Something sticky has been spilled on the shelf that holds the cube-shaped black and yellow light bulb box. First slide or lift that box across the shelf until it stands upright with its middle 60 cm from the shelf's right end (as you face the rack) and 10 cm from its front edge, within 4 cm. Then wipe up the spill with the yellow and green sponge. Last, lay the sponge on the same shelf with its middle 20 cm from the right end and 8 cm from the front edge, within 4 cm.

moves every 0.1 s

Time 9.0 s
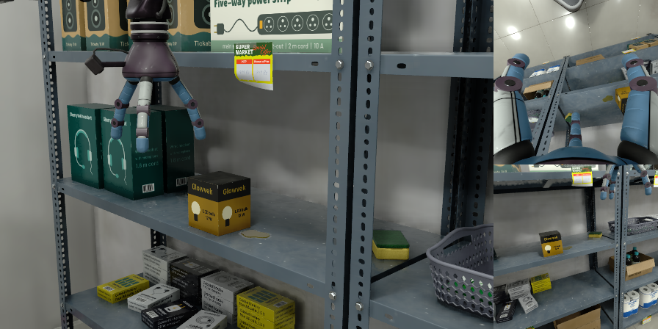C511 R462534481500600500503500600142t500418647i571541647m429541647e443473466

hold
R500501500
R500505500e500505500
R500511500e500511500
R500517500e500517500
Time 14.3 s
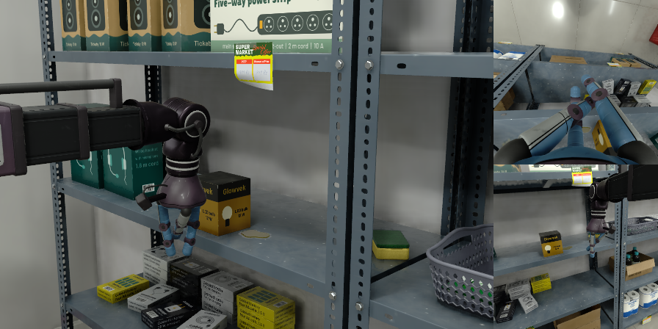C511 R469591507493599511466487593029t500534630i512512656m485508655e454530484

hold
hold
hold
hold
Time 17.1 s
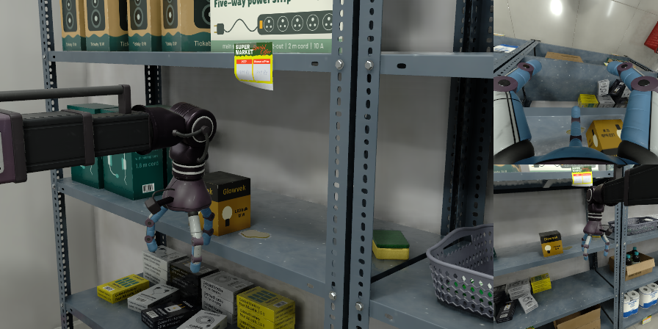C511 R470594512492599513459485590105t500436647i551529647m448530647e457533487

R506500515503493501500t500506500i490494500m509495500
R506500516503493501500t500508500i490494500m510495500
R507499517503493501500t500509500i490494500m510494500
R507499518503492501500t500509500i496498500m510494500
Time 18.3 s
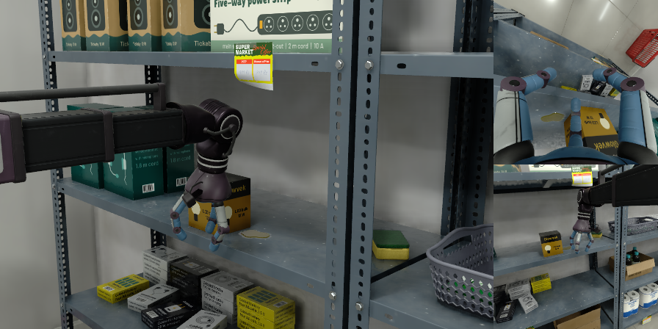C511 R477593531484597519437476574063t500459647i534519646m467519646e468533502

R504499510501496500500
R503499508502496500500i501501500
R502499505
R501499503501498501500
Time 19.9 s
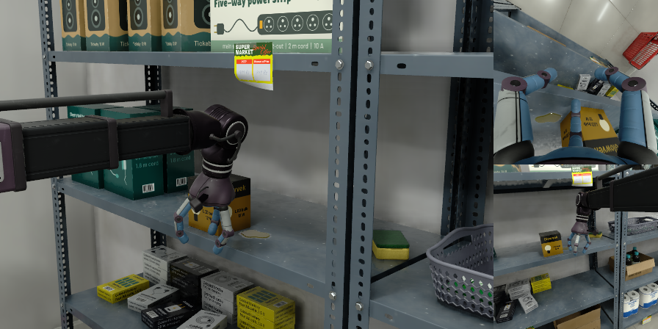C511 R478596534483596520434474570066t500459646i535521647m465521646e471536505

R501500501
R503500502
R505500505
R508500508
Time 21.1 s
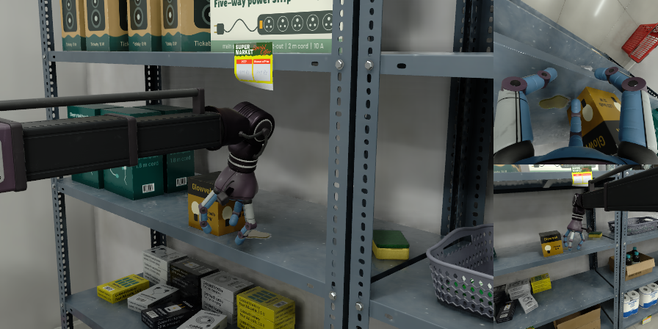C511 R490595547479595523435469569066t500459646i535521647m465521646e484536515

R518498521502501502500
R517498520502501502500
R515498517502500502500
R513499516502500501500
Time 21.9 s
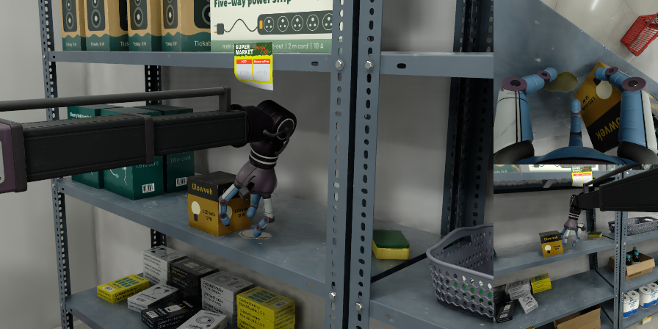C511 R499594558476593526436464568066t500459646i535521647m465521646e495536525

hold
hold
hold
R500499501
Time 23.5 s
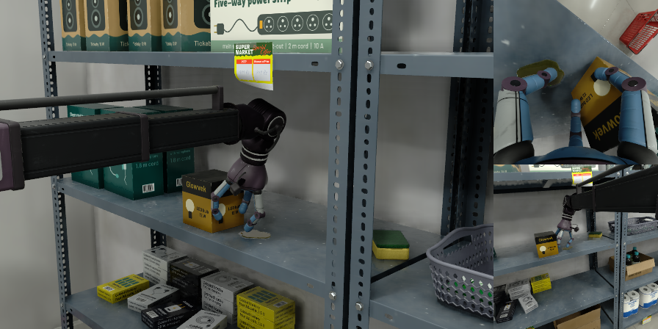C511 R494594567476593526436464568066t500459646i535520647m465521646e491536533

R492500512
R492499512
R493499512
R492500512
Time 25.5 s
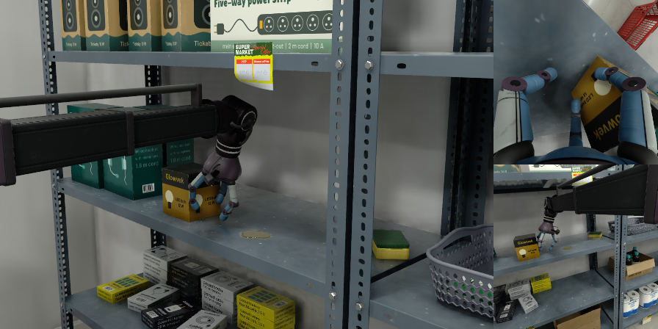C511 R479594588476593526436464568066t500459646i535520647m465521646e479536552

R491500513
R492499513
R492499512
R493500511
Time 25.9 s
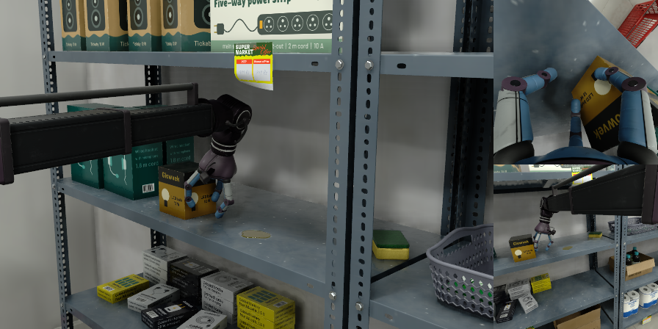C511 R476594593476593526436464568066t500459646i535520647m465521646e476536556

R492500510
R493500509
R494499508
R495499507
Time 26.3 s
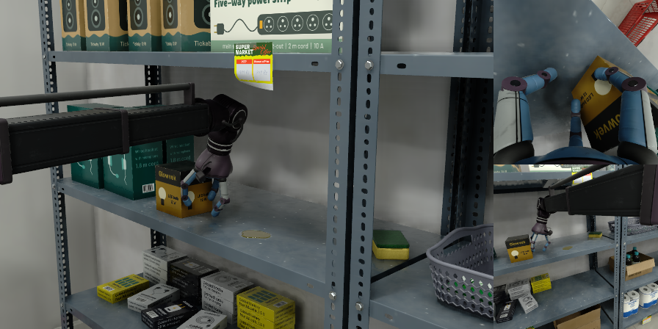C511 R474594596476593526436464568066t500459646i535520647m465521646e474536559

R497500506
R497500504
R498500503
hold
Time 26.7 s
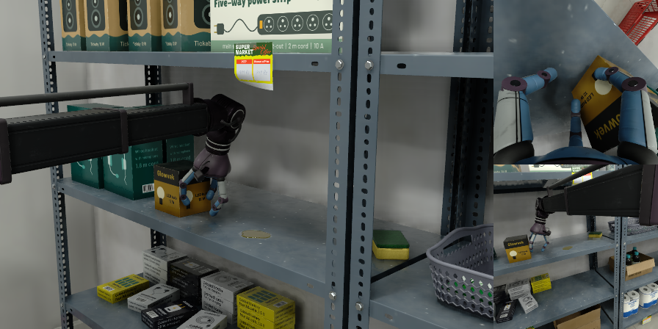C511 R473594597476593526436464568066t500459646i535520647m465520646e473536561

hold
hold
R501499500501501500500
R502499499
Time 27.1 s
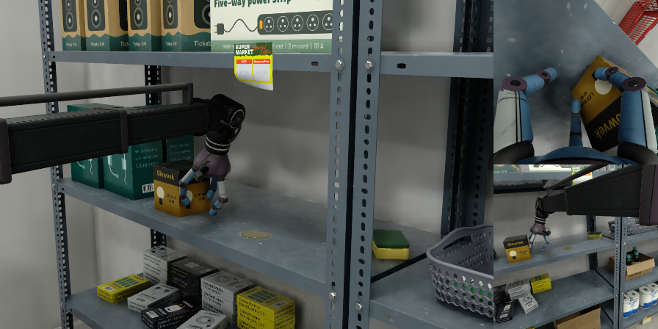C511 R473594598476593527437464568066t500459646i536520647m465521646e473536561

R503499498501501500500
R504498497502502500500
R505498496502502500500
R507497495503503501500
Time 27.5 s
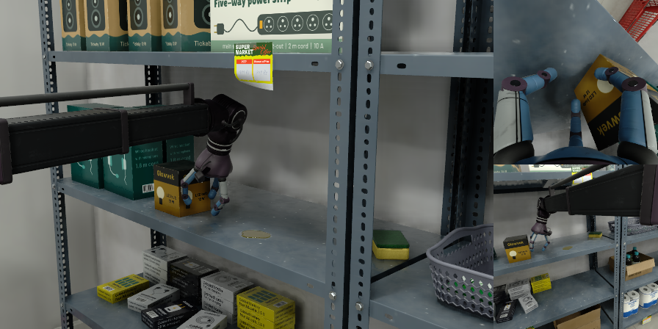C511 R474593597476593529438462569066t500459646i535521647m465521646e474536559

R509497495504504501500
R511497494504504501500
R512497493505505500500
R515496493505506499500
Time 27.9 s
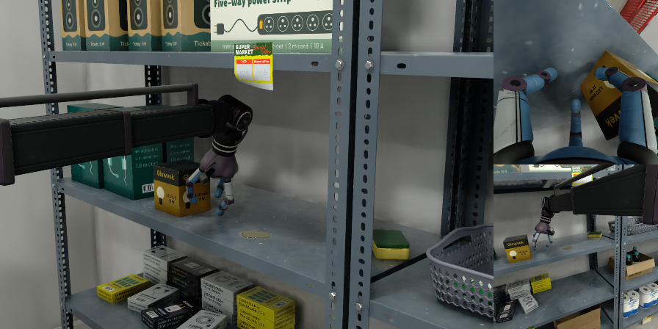C511 R478592595477591536442458570066t500459646i535521647m465521646e477536554

R518496493505507498500
R521496493506508497500
R524496492506508496500
R528497490506509495500
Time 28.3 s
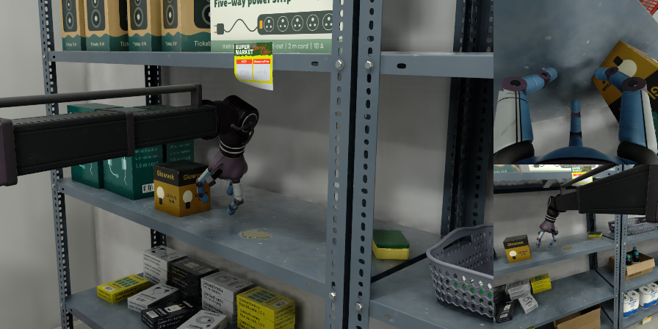C511 R486591592485589544447455572066t500459646i535521647m465521646e479536547

R533497487506511493500
R536497485505512492500t500497500i503501500m497501500
R540496481504513490500t500491500i507504500m493504500
R544496478503513489500t500486500i512507500m488507500
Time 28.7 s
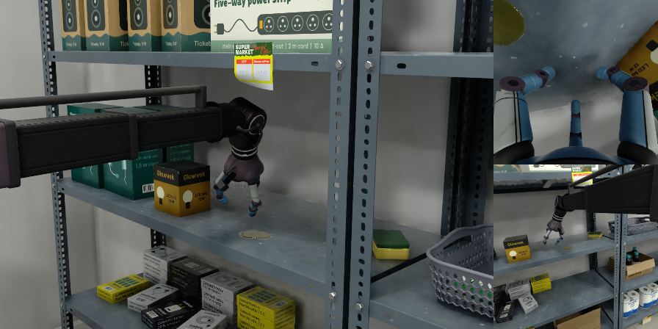C511 R500590587500587550454456577075t500454646i539523647m461523646e483536539

R548496473502514488500t500483500i515509500m485509500
R550497468501514487500t500487500i512507500m488507500
R552498463499515487500
R551498461497515487500
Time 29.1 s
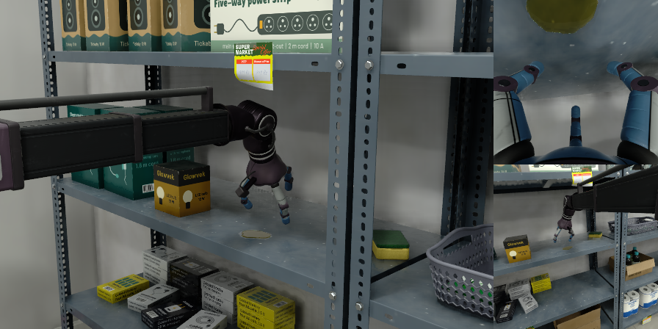C511 R518589575522585548462462584106t500439647i553530647m447530647e487536529

R550498458494515488500
R549498455493514489500
R547499453491514490500
R544500452491514491500
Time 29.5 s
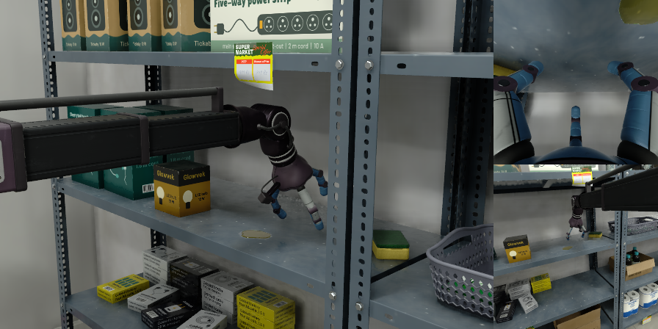C511 R536588559540584536473474593107t500438647i553531647m447531647e492536521

R540501454490513493500
R538501456490513495500
R534501459490512497500
R531501462491511498500
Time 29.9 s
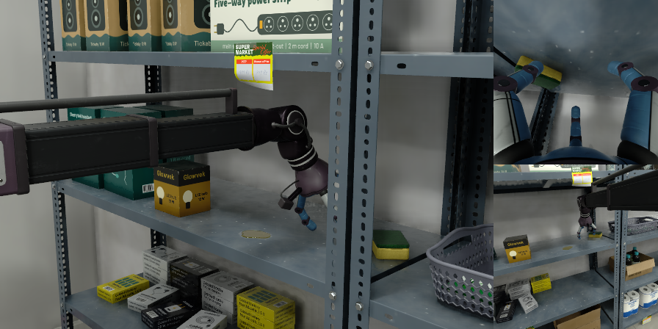C511 R550589543549585519486486598107t500438647i553531647m447531647e499536516

R529502467492510500500
R527502473493509501500
R527503478494508502500
R525503482495507502500
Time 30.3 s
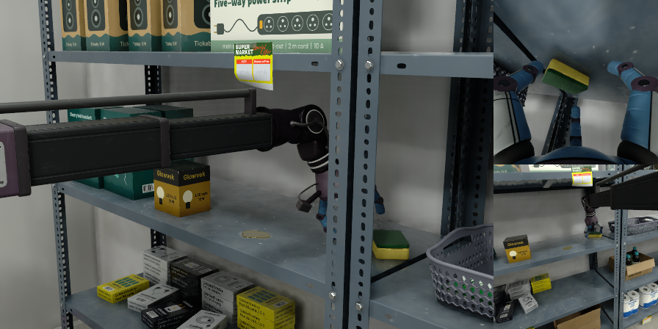C511 R559590533550586507497494600107t500438647i553531647m447531647e508536514

R522502486496506503500
R519502490497505503500
R517502492498504502500
R514502494498504502500
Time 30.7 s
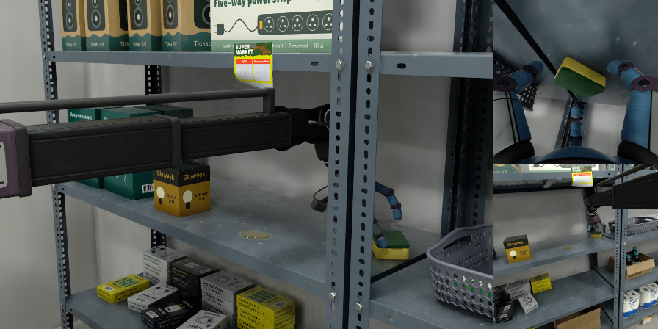C511 R566591529547588501503498600107t500438647i553531647m447531647e516536514

R511502496
R507501498499502501500
R504500499
hold
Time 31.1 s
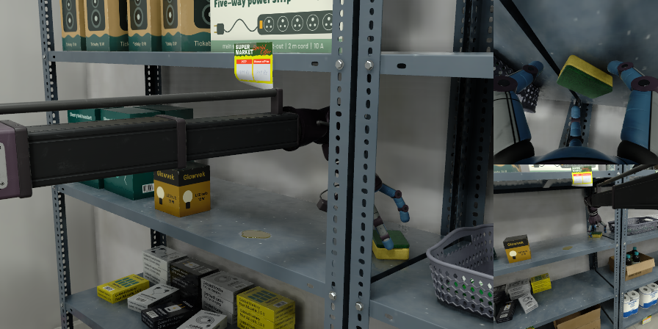C511 R568591528546589499505499600107t500438647i553531647m447531647e520536515

hold
hold
R500499500
R500497500
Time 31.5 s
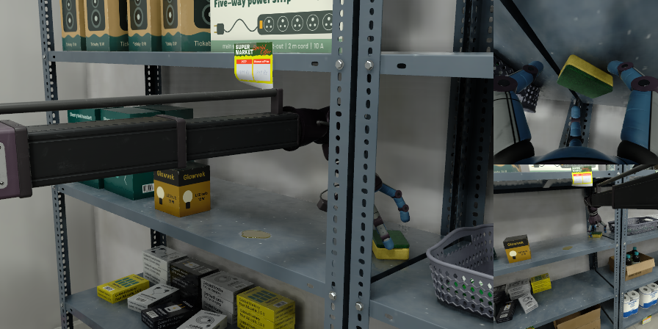C511 R569591528546589498505499600107t500438647i553531647m447531647e520536515

R500496500
hold
hold
hold
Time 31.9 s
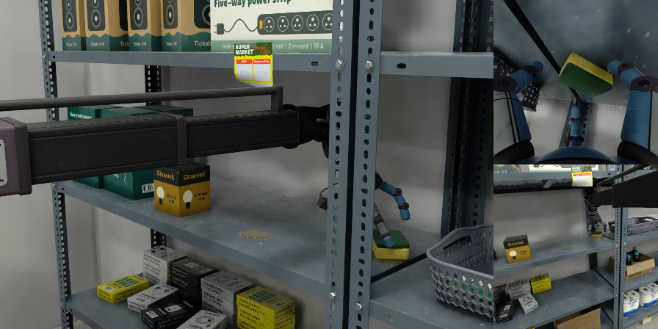C511 R569590528546589499505499600107t500438647i553531647m447531647e520535515

R501501500500500501500
R502502500500500502500
R503503501500500504500
R503503501500500504500
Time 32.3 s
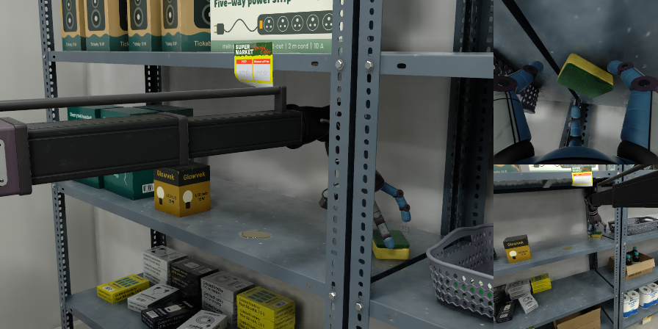C511 R569591529544590499505499600107t500438647i553531647m447531647e521535515

R504504502500500505500
R505505502501500506500
R506505503501500507500
R506505503501500507500
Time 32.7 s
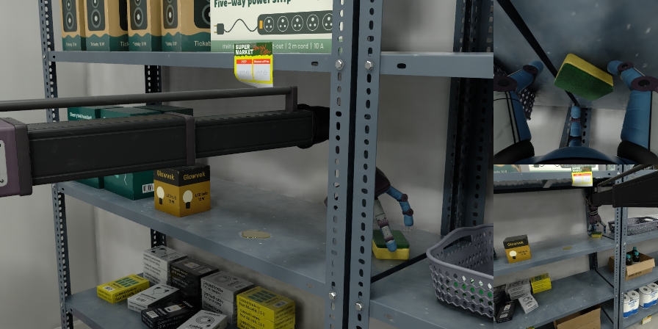C511 R571593530537593499505499600107t500438647i553531647m447531647e526535516

R505504503500500507500
R505504503500500507500
R504504502500500507500
R504504502500500507500
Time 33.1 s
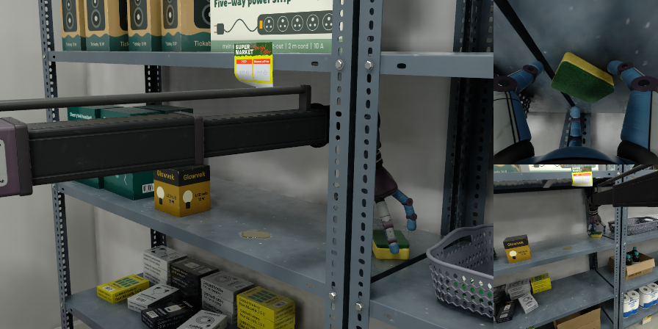C511 R572594530529596499505499600107t500438647i553531647m447531647e533535517

R502504501500500507500
R501504501500500507500
R501504500501500507500
R501503499501500507500
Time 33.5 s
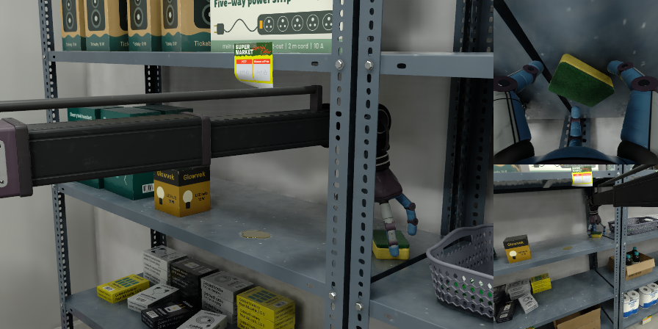C511 R572596531521598500505499600107t500438647i553531647m447531647e538535518

R502502499500500507500
R502502500500500507500
R502502501500500507500
R501502500500500507500
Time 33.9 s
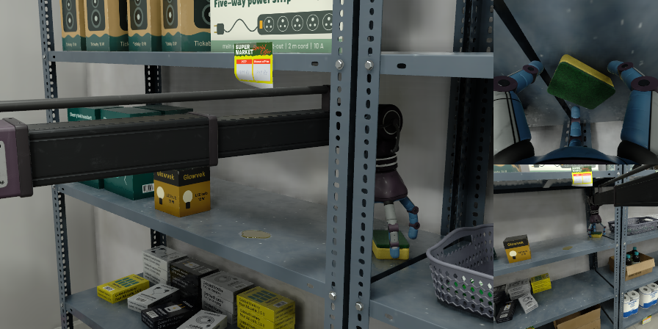C511 R573596531512599500506499600107t500438647i553531647m447531647e543535518

R500501500500500506500
R500501500500500505500
R500500500500500504500
R501500500500500503500
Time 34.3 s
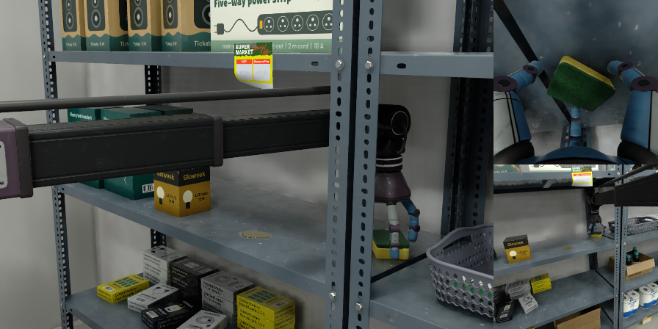C511 R573597531506600500506500600107t500438647i553531647m447531647e547535518

R500500500
hold
hold
Rt500508500i496498500m505497500
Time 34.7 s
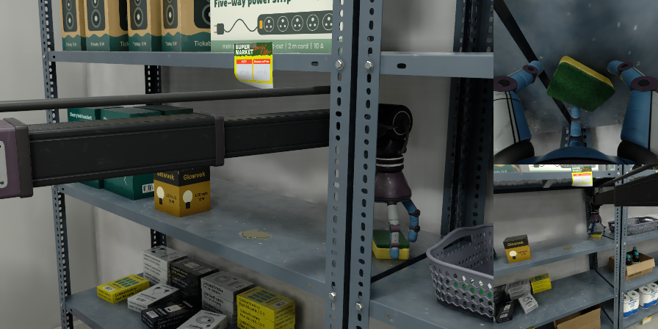C511 R572597531505600500506500600106t500438647i553531647m447531647e548535518

Rt500514500i491495500m510494500
Rt500513500i490494500m511494500
Rt500507500i490494500m511494500
Ri490494500m510494500
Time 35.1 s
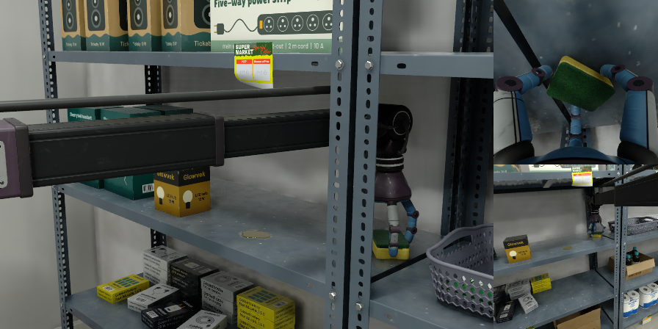C511 R572597531505600500506500600080t500452647i542524647m459524647e548535518

Rt500502500i490494500m505497500
Rt500506500i496497500m504497500
Rt500505500i495498500m504498500
Rt500505500
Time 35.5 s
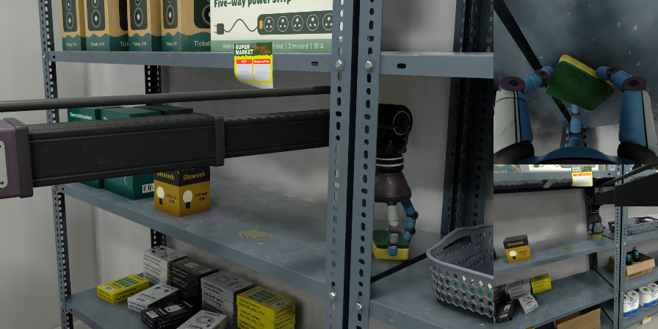C511 R572597531505600500506500600070t500455647i537521647m463521647e548535518

Rt500505500
Rt500505500
Rt500512497i485491495m515492496
Rt500523493i471483488m529484489
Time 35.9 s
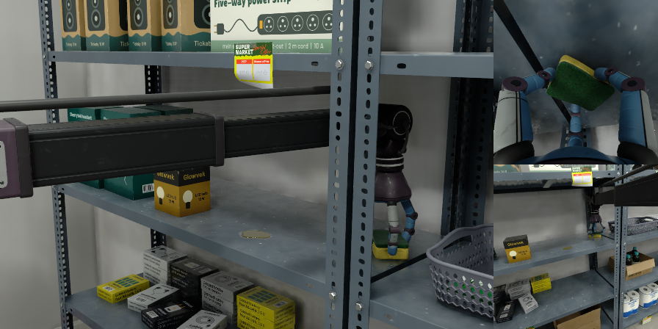C511 R572597531505600500506500600060t500461646i532518646m467519646e548535518

Rt500528490i465479483m535480484
Rt500520494i475486490m525486490
Rt500510498i487493496m513493496
Rt500505500i493497499m507497499
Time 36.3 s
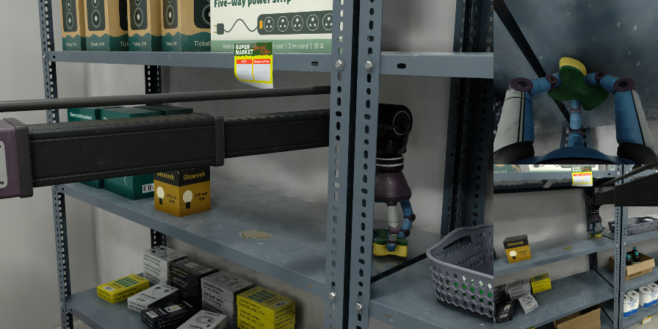C511 R572597531505600500506500600035t500472644i521511643m478512644e548535518

Rt500502501i496499500m504498500
Rt500502500i497499500m503499500
Rt500503500i497499500m503499500
Rt500503500i497499500m503499500
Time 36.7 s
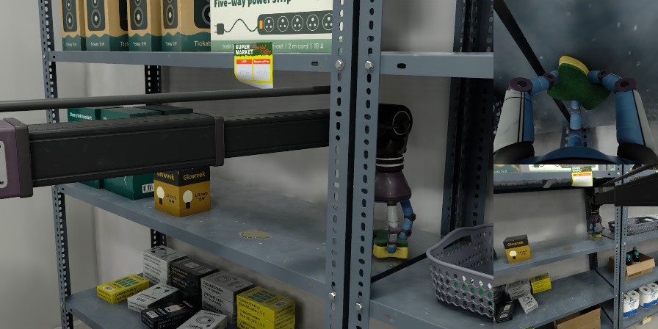C511 R572597531505600500506500600045t500468646i526514646m473515647e548535518

Rt500502499i496499499m503498499
Rt500503499i496499499m503498499
Rt500503499i496499499m504498499
Rm504498499
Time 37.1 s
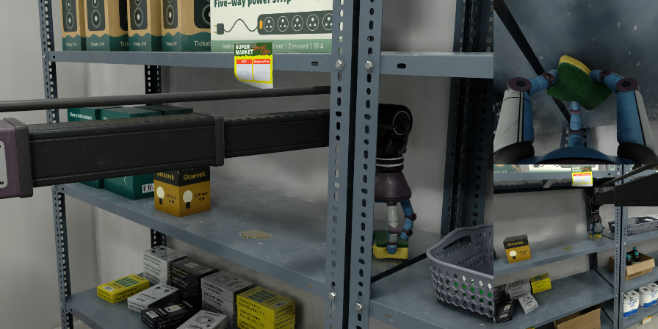C511 R572597531505600500506500600051t500465647i529516647m470517647e548535518

Rt500503500i496498499
hold
hold
hold
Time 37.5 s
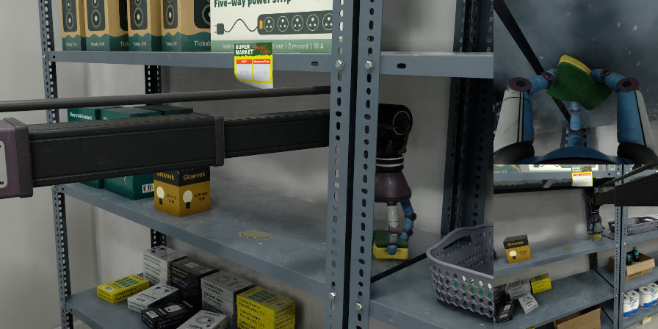C511 R572597531505600500506500600054t500464648i530517648m470517647e548535518

Rm505498499
Rt500508498i490495497m509495497
Rt500514496i483490494m517491494
Rt500521493i475486489m525486489
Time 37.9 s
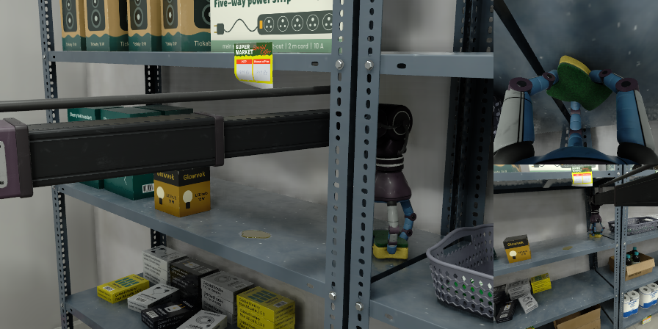C511 R572597531505600500506500600046t500468647i526515646m473515646e548535518

Rt500520493i475486489m525486489
Rt500513496i483491493m517490493
Rt500507498i490495496m510494497
Rt500504499i493497498m507497498
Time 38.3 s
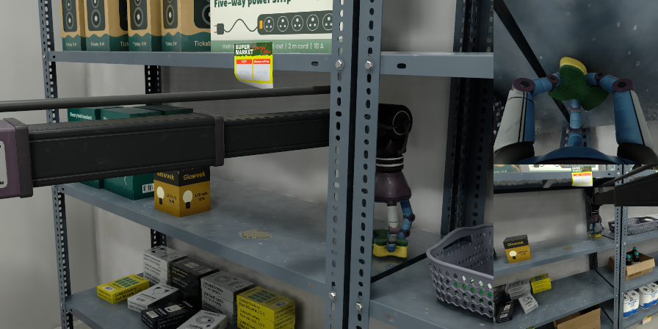C511 R572597531505600500506500600035t500473646i521512645m477512645e548535518

Rt500503499i495498499m505498499
Rt500503499i496498499m504498499
Rt500503500i496498499m504498499
Rt500503500i496498499m504498499
